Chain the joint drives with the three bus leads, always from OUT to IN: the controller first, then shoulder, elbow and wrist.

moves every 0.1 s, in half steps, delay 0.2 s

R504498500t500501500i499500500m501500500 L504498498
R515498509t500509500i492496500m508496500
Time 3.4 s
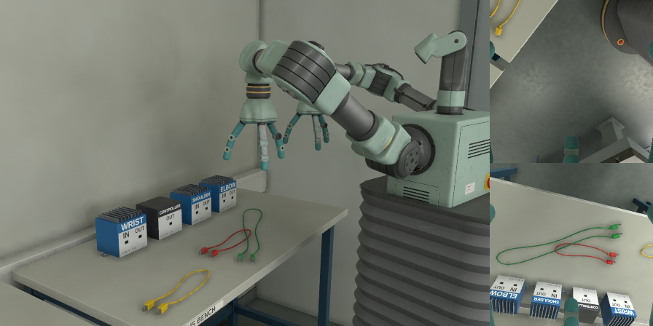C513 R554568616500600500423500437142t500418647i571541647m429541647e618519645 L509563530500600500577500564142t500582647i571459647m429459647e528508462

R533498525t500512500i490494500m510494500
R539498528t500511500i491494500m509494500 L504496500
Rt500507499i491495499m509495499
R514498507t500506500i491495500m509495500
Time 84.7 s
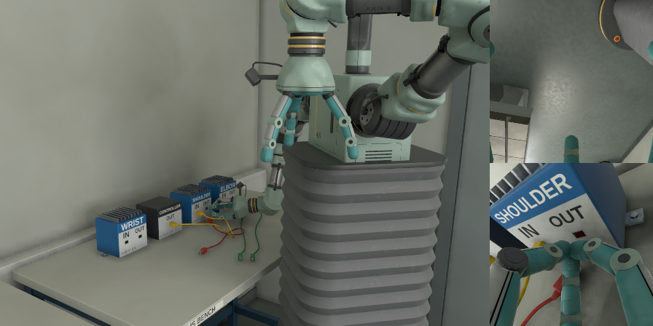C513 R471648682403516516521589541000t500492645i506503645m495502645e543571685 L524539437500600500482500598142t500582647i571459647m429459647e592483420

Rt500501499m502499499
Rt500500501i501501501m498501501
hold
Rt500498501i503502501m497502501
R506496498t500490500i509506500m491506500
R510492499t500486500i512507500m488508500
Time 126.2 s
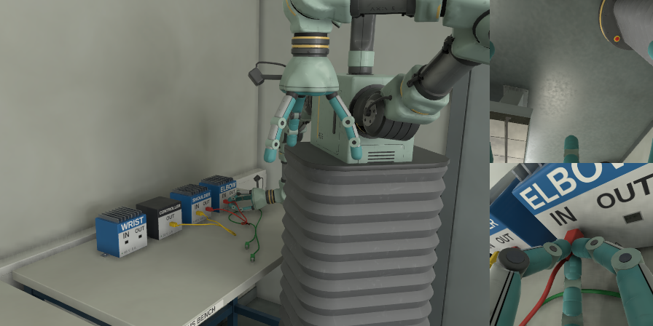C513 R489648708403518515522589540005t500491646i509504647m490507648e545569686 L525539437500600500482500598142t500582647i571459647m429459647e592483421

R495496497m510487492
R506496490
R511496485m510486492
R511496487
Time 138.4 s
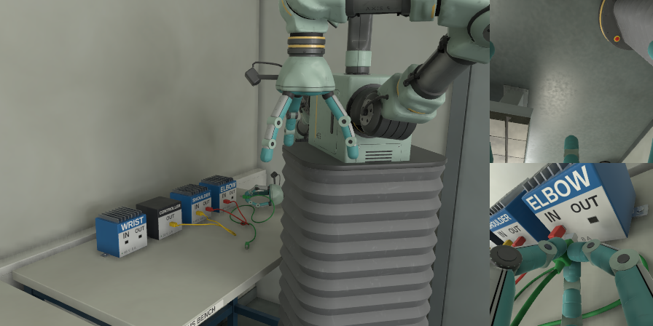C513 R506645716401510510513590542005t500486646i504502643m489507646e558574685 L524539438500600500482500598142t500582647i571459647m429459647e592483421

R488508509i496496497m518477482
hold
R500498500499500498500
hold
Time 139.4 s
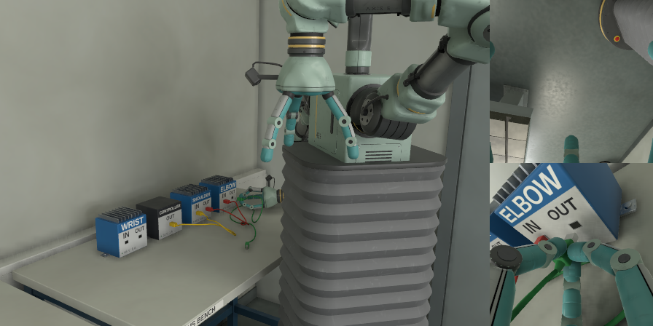C513 R501648719402512515517593533005t500486646i505502643m489507646e556577683 L524539437500600500482500598142t500582647i571459647m429459647e592483421

R489498507515496500500m521476480
R488496509516496500500
R487496507t500523485
R490496509
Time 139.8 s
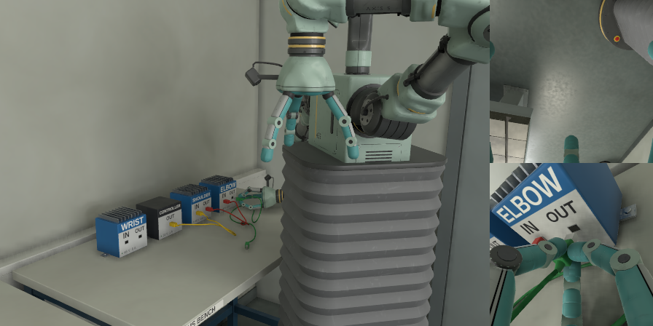C513 R500648720402512514516591539005t500486646i505502643m489507646e556578683 L524539437500600500482500598142t500582647i571459647m429459647e592483421

R491498506
R493498506
R493498506
R493496506
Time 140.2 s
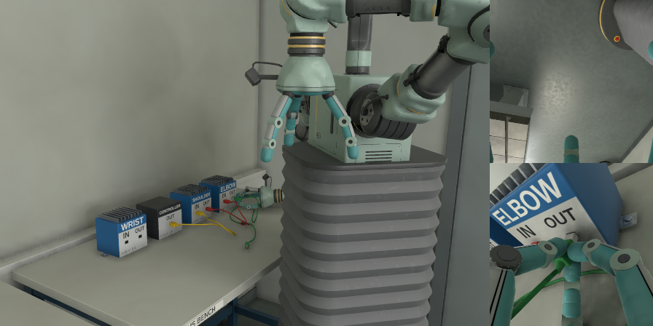C513 R498648722402511514516589542005t500486646i505502643m489507646e555579682 L524539437500600500482500598142t500582647i571459647m429459647e592483421

R493496504
hold
hold
hold
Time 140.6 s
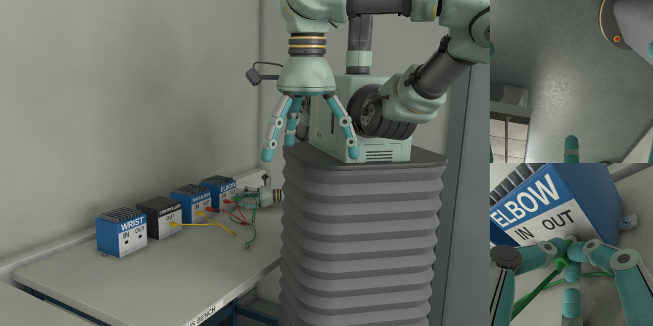C513 R497648722402511514516589542005t500486645i504502643m489507646e555580681 L524539437500600500482500598142t500582647i571459647m429459647e592483421

R493496506
R489496507
R486496508
R487496507
hold
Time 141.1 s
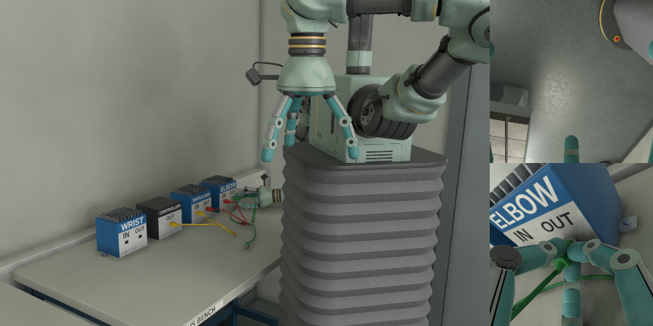C513 R496648723402511514516589542005t500486645i504502643m489507646e555580681 L524539437500600500482500598142t500582647i571459647m429459647e592483421

R489496507t499524484i496496497m521475479
hold
hold
hold
R495496503t500513493i498498499m513489491
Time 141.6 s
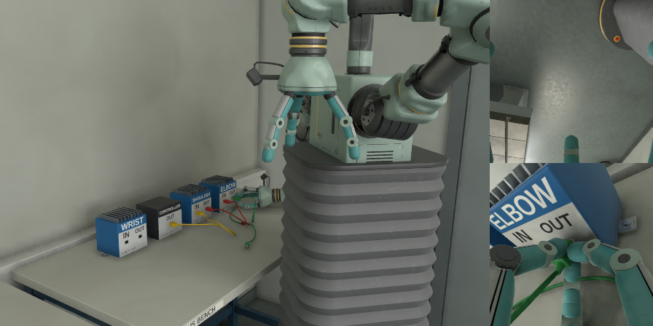C513 R496648723402511513516589542005t500487645i504502643m489507646e554581681 L524539437500600500482500598142t500582647i571459647m429459647e592483421

R498496501t500500501i499500500m501500500
R500496500499502496500t500499500i501501500m499500500
R502496499498504494500t500497500i503501500m498500500
R510494491498504492500t500497499i504502500m497500499
R520494480498504492500
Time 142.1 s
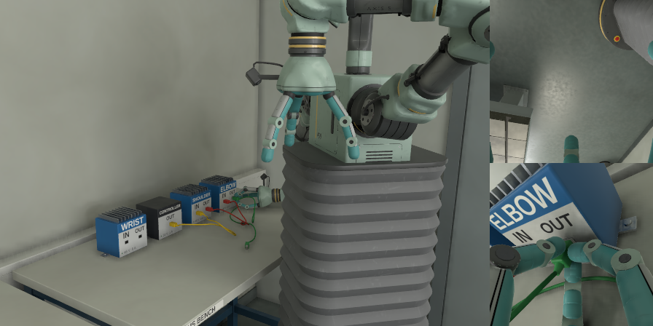C513 R496648723402512514517589541008t500484646i505503643m488509647e554580681 L524539437500600500482500598142t500582647i571459647m429459647e592483421

R524494471
R523496467t500502500e495474512
R516496475t500502500i503502501m499501500
Ri503502501
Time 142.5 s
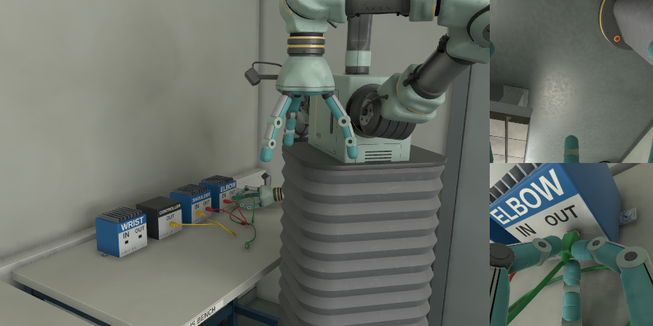C513 R498648720403517516522589540014t500482645i508504643m485509646e554573685 L524538438500600500482500598142t500582647i571459647m429459647e592483421

hold
Rt500499501i503502502m499500501
Rt500498501i504502502
Rt500501501i500501502m502498500
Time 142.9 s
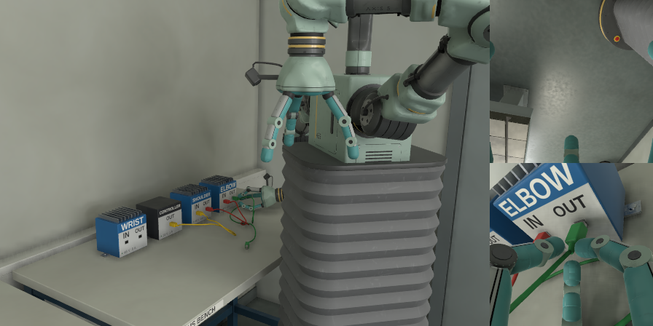C513 R500648718403517516522589540016t500484645i511506644m485510646e553572686 L524539437500600500482500598142t500582647i571459647m429459647e592483421

Rt500503501i498499501m504497500
Rt500504501
Rt500505500i496498500m504498500
Rt500505500i496498500m504498500
Rt500501500i499500500m501500500
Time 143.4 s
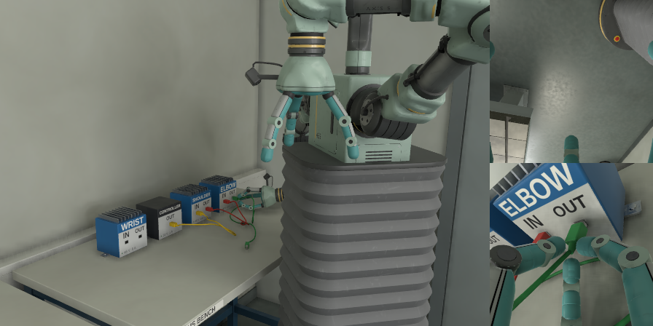C513 R500648718403516516522589540013t500485647i512507646m487508647e553572686 L524539437500600500482500598142t500582647i571459647m429459647e592483421

Rt500506497i493495496m507496496
Rt500507497i492495496m507496496
Rm506496497
hold
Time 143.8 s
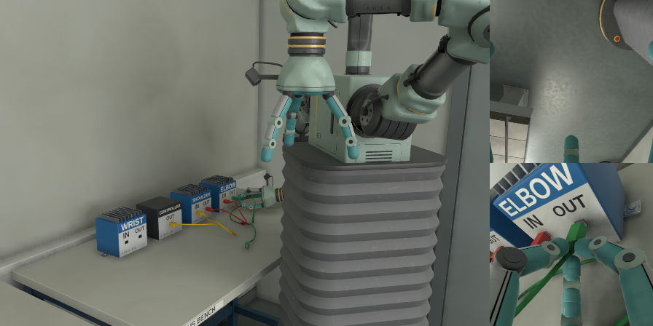C513 R500648718403517516522589540007t500489647i510506647m491506646e554572686 L524539437500600500482500598142t500582647i571459647m429459647e592483421

hold
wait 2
R494496502
R489496507
R486496510
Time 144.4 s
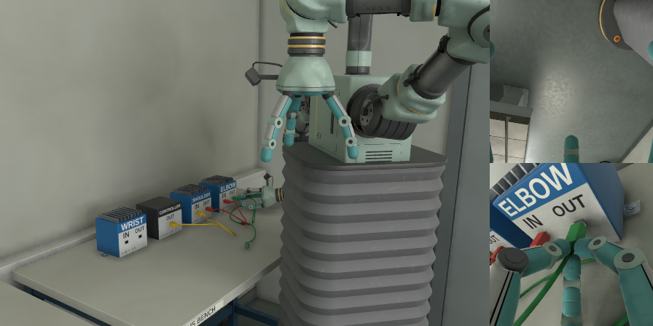C513 R500648718403517516522589540005t500490647i510506647m492505645e553572686 L524539438500600500482500598142t500582647i571459647m429459647e592483421

R480496511
R477496514
R472494518
R470494518
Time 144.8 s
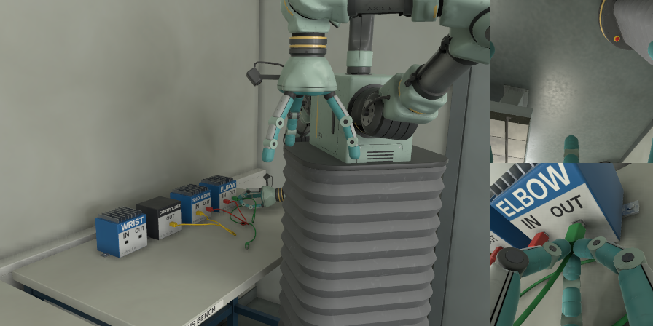C513 R500648718403517516522589540004t500490646i509506646m492505645e553572686 L525539437500600500482500598142t500582647i571459647m429459647e592483421

R469496516
R471494514
Rt500506497m507496497
hold
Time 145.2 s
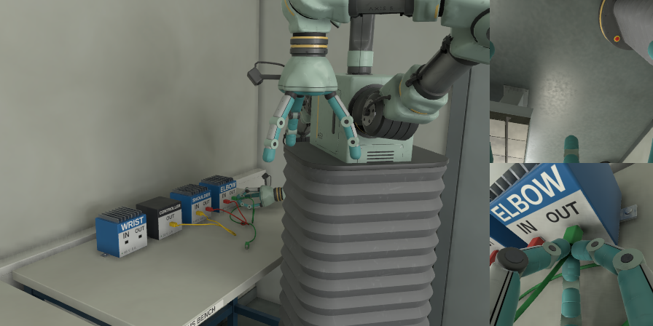C513 R498648720403517516522589540003t500490647i506505644m490506646e553573685 L525538437500600500482500598142t500582647i571459647m429459647e592483421

Rm506495497
hold
R477496506
R486498502
R495498495i496496498m507494497
R506498490m506495497
R511498487
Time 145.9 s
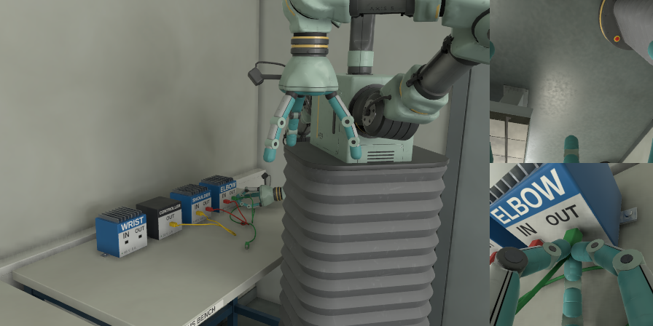C513 R498648720403517516522589540003t500490646i506505644m491507646e553573685 L525538437500600500482500598142t500582647i571459647m429459647e592483421

R511498487i496496498
hold
hold
hold
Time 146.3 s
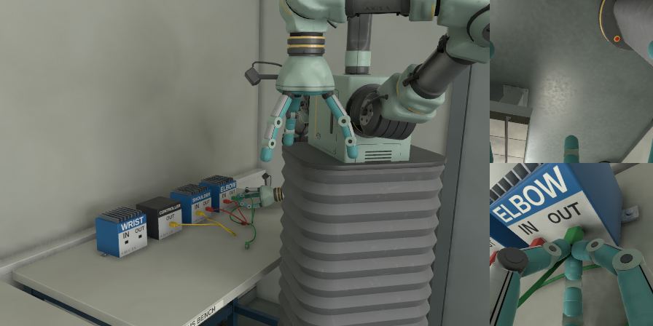C513 R498648720403516516522589540003t500490646i507505645m492507646e553572686 L524538438500600500482500598142t500582647i571459647m429459647e592483421

Rt500506497i494496496m505494496
hold
R505498495t500502498i497498498m501496498
R503498495t500495499i505503500m494500500
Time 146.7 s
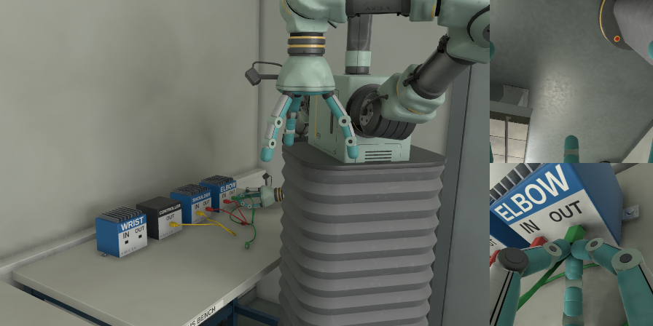C513 R499648719403516516522589540002t500490646i507504645m493507646e553572686 L524538438500600500482500598142t500582647i571459647m429459647e592483421

Rt500491500i510506501m490503501
R507498496t500491501i510506502m490504502
R521496501t500493501
R537494507t500498500
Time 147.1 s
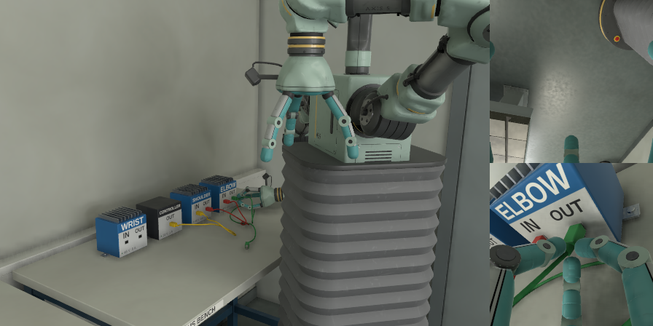C513 R499648719403517516522589540015t500484646i513508645m487508646e553572686 L524539438500600500482500598142t500582647i571459647m429459647e592483421

R555490513m499500500
R570488515
R583482518
R591474518502498499500
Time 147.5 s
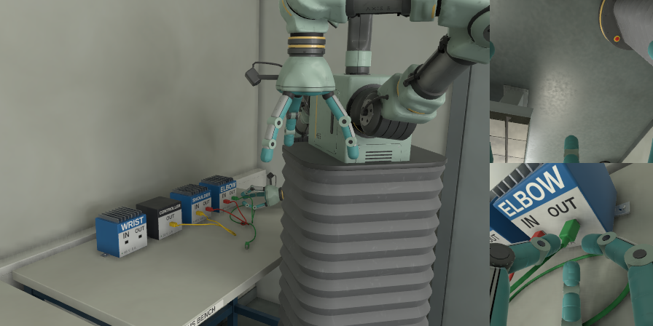C513 R505647720403517516522589540024t500480647i517510647m483510647e555572686 L524539437500600500482500598142t500582647i571459647m429459647e592483421

R588448514511490503500
R575424503522480507500
R548412471534468512500
R520420435543460514500
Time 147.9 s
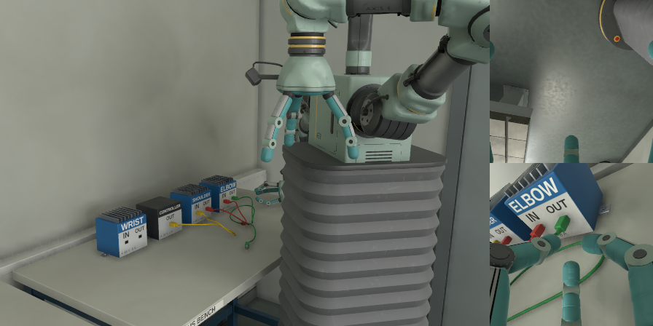C513 R520642723402516513520588544024t500480646i517510647m483510647e561571686 L524539438500600500482500598142t500582647i571459647m429459647e592483421

R499442401549454514500
R487462386552452516500
R482480376552450517500
R481490373552450517500
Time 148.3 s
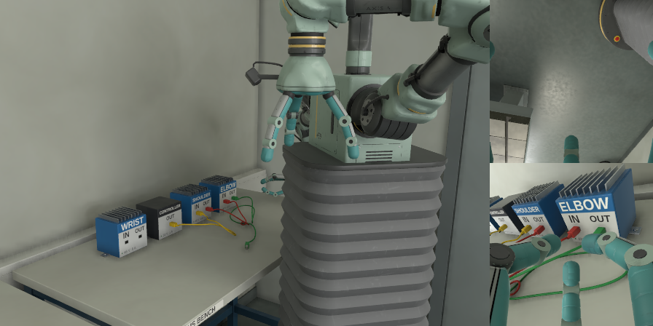C513 R523630711401509494503575566024t500480646i517510647m483510647e562563690 L524538438500600500482500598142t500582647i571459647m429459647e592483421

R481496371552450517500
R479498373553450515500
R479502371553450515500
R477504372553448515500
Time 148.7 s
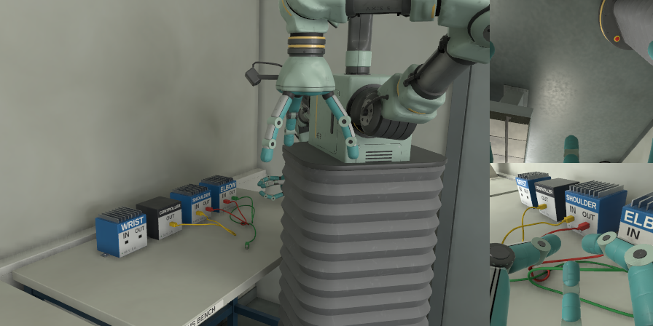C513 R520628690405505469476551583024t500480646i517510647m483510647e560559691 L524539437500600500482500598142t500582647i571459647m429459647e592483421

R477508372553448515500
R478510374553448515500
R479514373553450515500
R478518374552450516500
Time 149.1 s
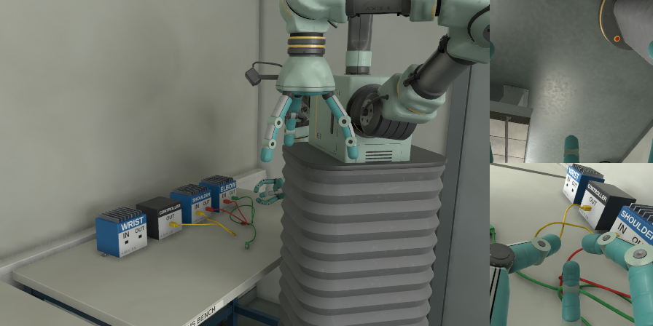C513 R517630668417512445448521583024t500480646i517510647m483510647e555555692 L524539437500600500482500598142t500582647i571459647m429459647e592483421

R478522374553450513500
R476526376553450513500
R480532383553450513500
R481538395553450515500
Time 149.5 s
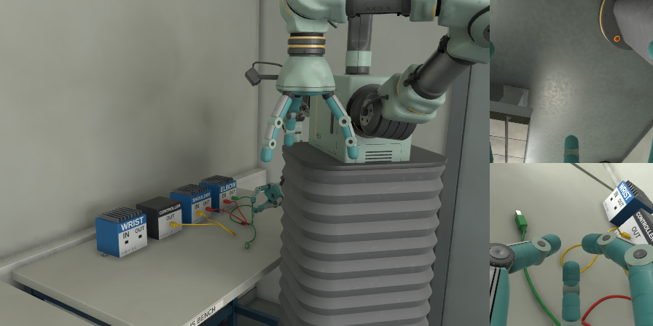C513 R513633646433524430426492567024t500480646i517510647m483510647e549550693 L524539437500600500482500598142t500582647i571459647m429459647e592483421

R485542419553450515500
R489542441553452513500
R493536467546458511500
R495526483537466509500
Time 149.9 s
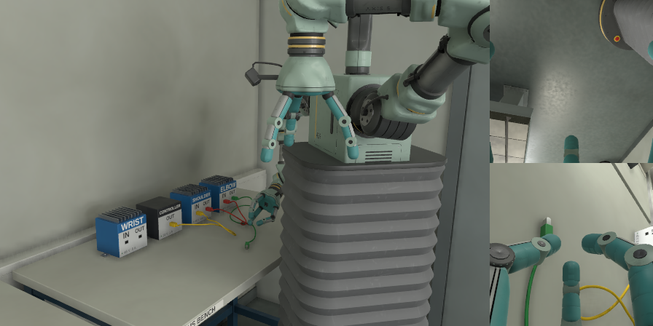C513 R510641629452543423413468537024t500480646i517510647m483510647e546549693 L524539437500600500482500598142t500582647i571459647m429459647e592483421

R498514494524478506500
hold
R502500499
hold
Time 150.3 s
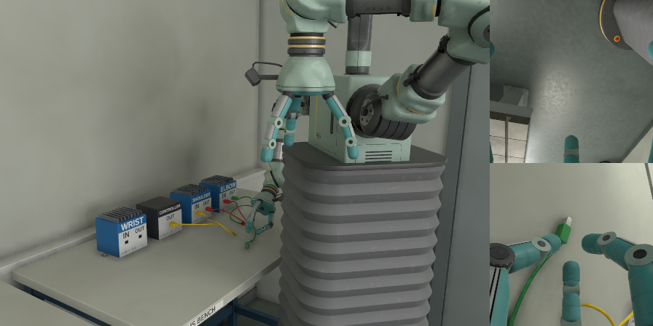C513 R510646626464556426410459513024t500480646i517510647m483510647e544548693 L524539437500600500482500598142t500582647i571459647m429459647e592483421

hold
R494504485
R485512473500498500500
R477522460498496501500
R475528461498492501500
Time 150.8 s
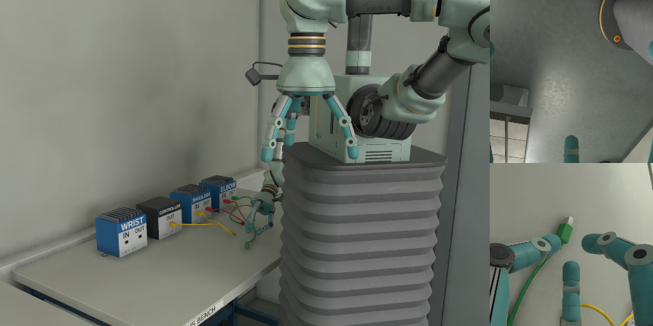C513 R510646625464557426410458512024t500480646i517510647m483510647e544548693 L524539437500600500482500598142t500582647i571459647m429459647e592483421

R481532468499492498500
R488530476499492498500
R495524487500494500500
R498516494500496500500
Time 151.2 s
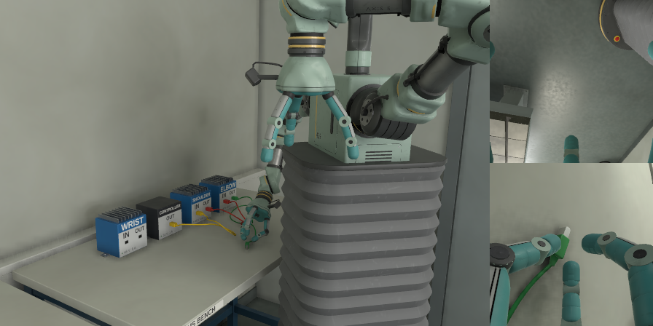C513 R505651619467556424409459509024t500480646i517510647m483510647e544556691 L524539437500600500482500598142t500582647i571459647m429459647e592483421

R501508498
R502502499500498500500
hold
hold
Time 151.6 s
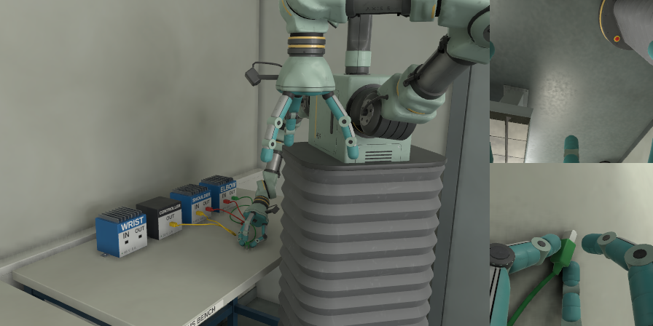C513 R505655617469556423409459507024t500480646i517510647m483510647e543560689 L524539437500600500482500598142t500582647i571459647m429459647e592483421

hold
R502500499t500503501i496498500m504498500
Rt500504500
R502502499t500505500i495497500m504497500
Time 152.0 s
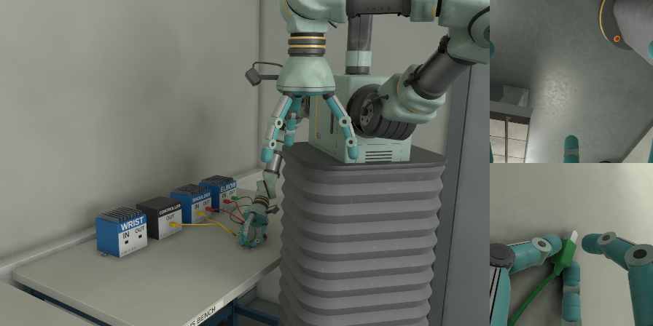C513 R505655617470556423409459506023t500481646i517510647m483510647e542560689 L524539437500600500482500598142t500582647i571459647m429459647e592483421

Rt500501500i495497500m502498500
Rt500499500i495497500m500499500
R502502499t500503499i496498498m505496498
Rt500511495i489493492m514491492
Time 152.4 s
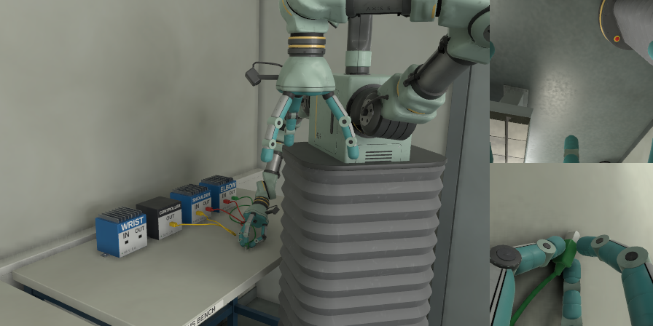C513 R505655617470556423409459506014t500484647i512507647m486509647e542560689 L524539437500600500482500598142t500582647i571459647m429459647e592483421

Rt500517491i482489486m522487485
Rt500518490i482490487m523485483
R501500502m521484484
Rm519483485
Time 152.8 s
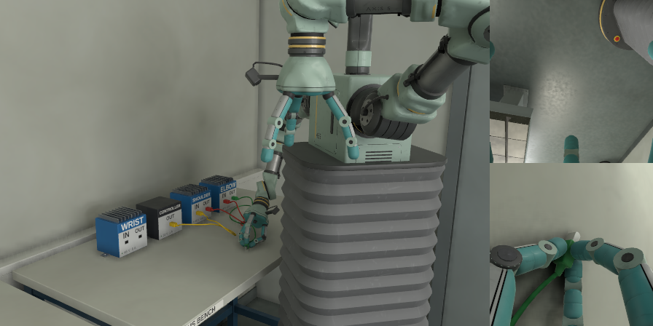C513 R505655617470556423409459506007t500487646i507504644m490509646e542561689 L524539437500600500482500598142t500582647i571459647m429459647e592483421

R501500504
R501498504
R501496504
R501494502
R502490501t500518490i485491489m519482485
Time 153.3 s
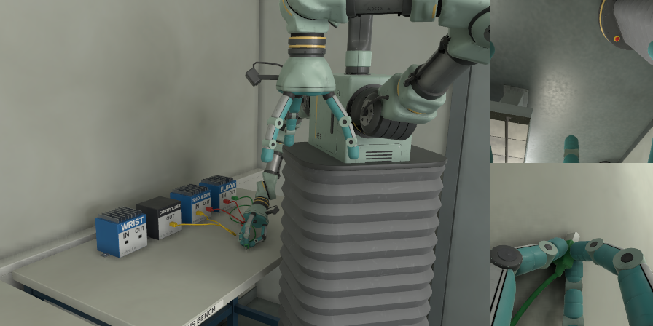C513 R505655617470555422409459506007t500487646i506504644m490509646e542561689 L524539437500600500482500598142t500582647i571459647m429459647e592483421

R499482498t500515492i489493492m516484488
R498472494498502499500t500513494i493495496m512486491
R488460485489510497500i494496496
R479452474478520493500t500513493m513486490
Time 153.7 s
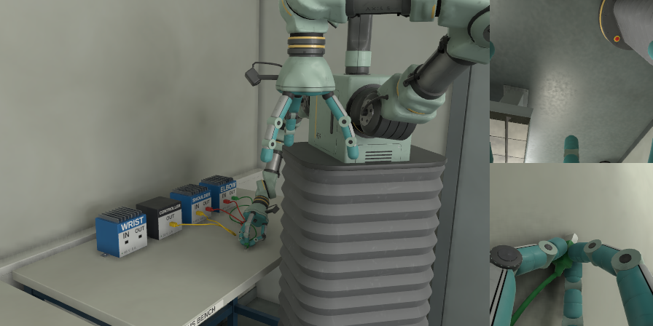C513 R505654617470556423409459506006t500486646i504503643m490508646e542559689 L524539437500600500482500598142t500582647i571459647m429459647e592483421

R465452462464530489500m513486490
R455456454455538487500
R445464446448544484500
R440472443448546484500t500514493i495496497m512485490e510568475
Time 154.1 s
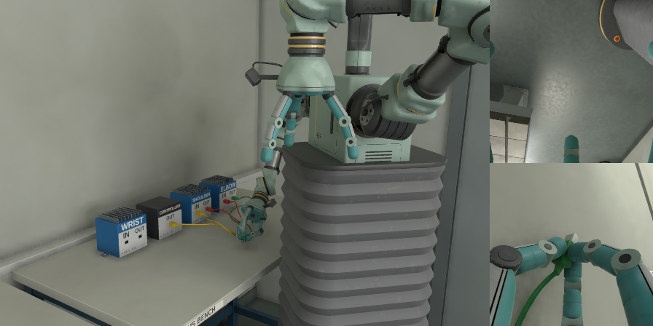C513 R501647613464549421409463518006t500486646i504503643m489508646e543558690 L524539437500600500482500598142t500582647i571459647m429459647e592483421

R437480442446546483500
R435486440446546483500t500515492i494495496m513484489
R438492444446546483500t500517490i492494494m515482487
R441494449448546484500t500515492i494496496m513483489
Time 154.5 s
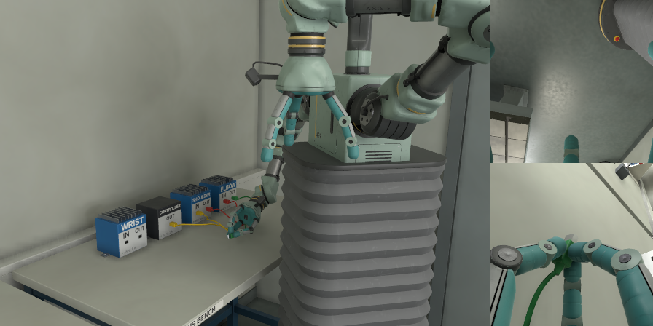C513 R490641604447529420415483550006t500486646i505503643m489508646e544568686 L524538437500600500482500598142t500582647i571459647m429459647e592483421

R452496459455542487500i496497497m512484490
R463498470464534489500
R477500483477522491500t500516491i494495496m514483488
R490498492t500513493i491495494m516490490
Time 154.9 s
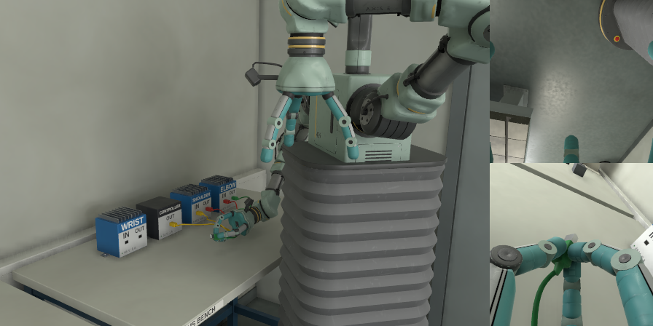C513 R479640595429511431431509572006t500486646i504503643m489507646e548584678 L524539437500600500482500598142t500582647i571459647m429459647e592483420

R498498499
hold
hold
R485498491491508498500
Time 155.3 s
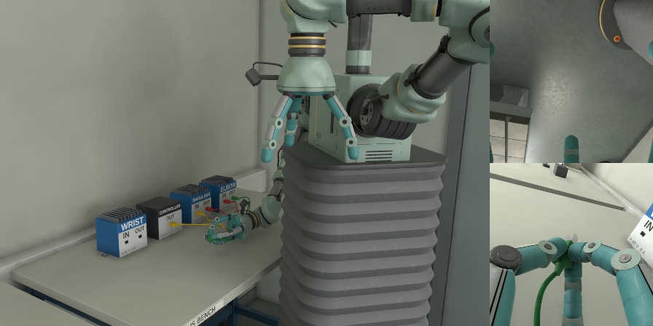C513 R476640593423507437439519577006t500486646i504503643m490509646e550589674 L524539437500600500482500598142t500582647i571459647m429459647e592483420

R464498482478518493500
R435500473464532489500
R414502471455540485500
R398504473450544484500
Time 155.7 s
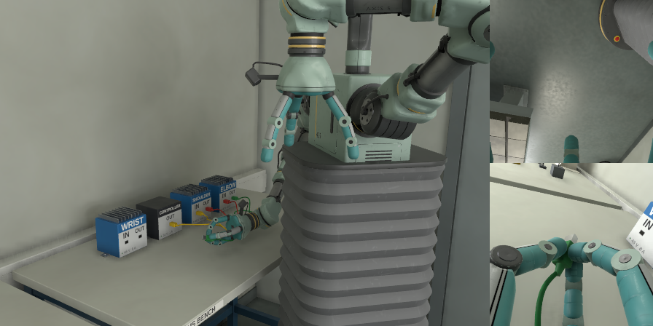C513 R474640592421506439442524578006t500486646i504503643m490509646e550591672 L524539437500600500482500598142t500582647i571459647m429459647e592483420

R389506479448546484500t500515492i489493492m517487488
R385508488448546483500t500517491i487492490m519486486
R383510495448546483500t500518490i485491488m521485484
R384512505448546483500
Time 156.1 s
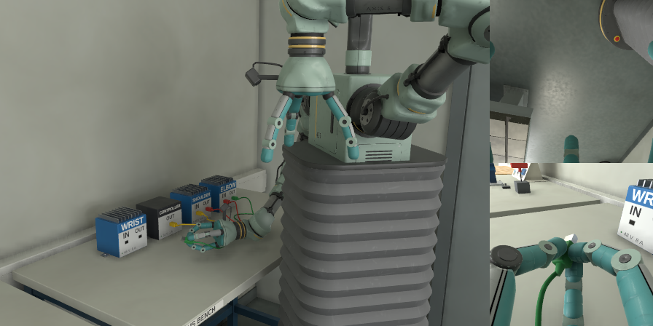C513 R457641588409499459464550579005t500486646i504503643m490509646e548604658 L524539437500600500482500598142t500582647i571459647m429459647e592483420

R385516511448546483500
R392518520448546483500t500518490m520484485
R403518523450544482500
R420518527455540485500
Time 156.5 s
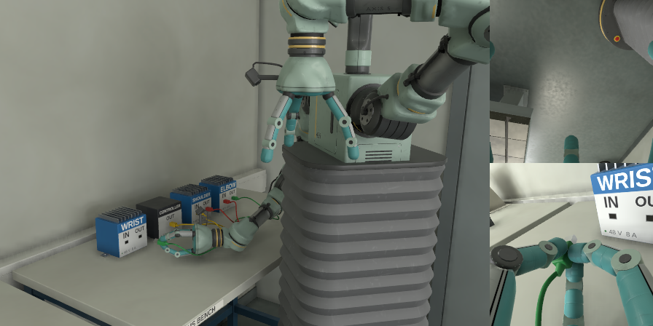C513 R436643589401500486490575565005t500487646i504503642m491509645e541613641 L524539437500600500482500598142t500582647i571459647m429459647e592483420

R439516526463532487500
R458512521477522491500
R472508518
R487504512t500513493i491494494m514487490
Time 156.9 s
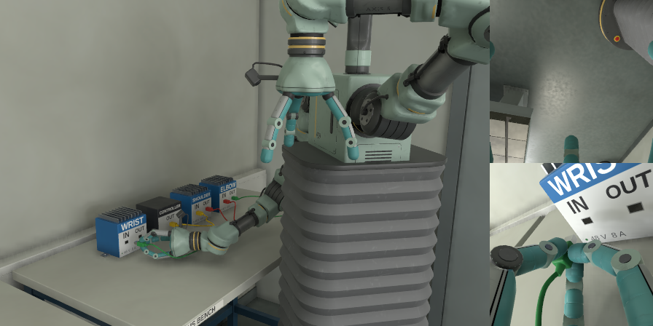C513 R421647593401508508511590542005t500487646i504503642m491509645e533616627 L524539437500600500482500598142t500582647i571459647m429459647e593483420

Rt500513494m513488491
hold
hold
hold
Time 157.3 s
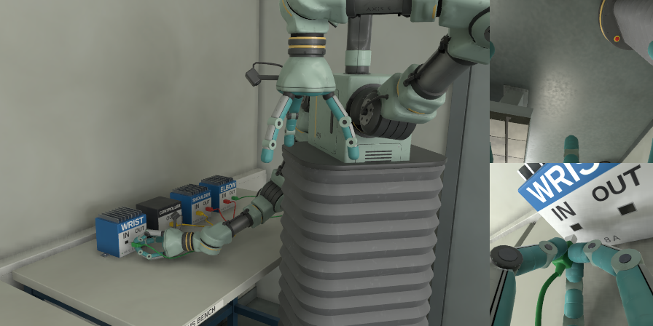C513 R417648595401511513515592537005t500487646i504503643m491509646e530616624 L524539437500600500482500598142t500582647i571459647m429459647e593483420

hold
hold
hold
R501498504
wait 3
R497498503499502502500t500513493i492495494m512487491
R493498504497506503500t500512493i493496495m511488492
R489498505497508505500t500512494i493496496
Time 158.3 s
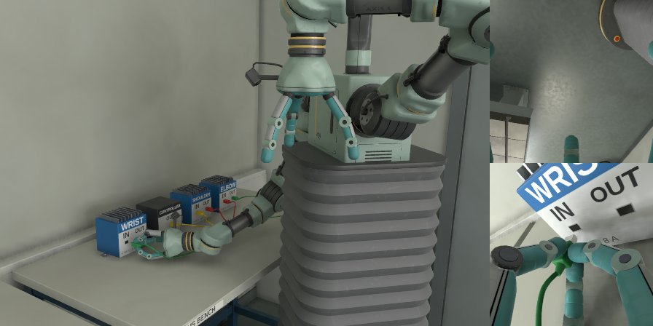C513 R417648596401511513515591538005t500486646i504503643m491509646e530616625 L524539437500600500482500598142t500582647i571459647m429459647e593483420

R489498507497510505500i494496496
R489498507t500511494m510488493
R489496507
R490496509
